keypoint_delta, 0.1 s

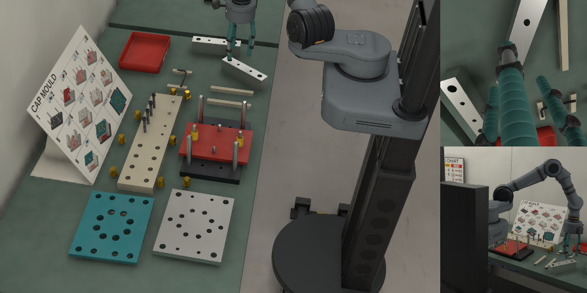R 107 1202 1720, -1 100 0, 33 0 -94, 68. Base. Camera 1304, 3 70 72, 100 -4 0

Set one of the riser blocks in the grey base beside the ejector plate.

R507510495501500500501500500
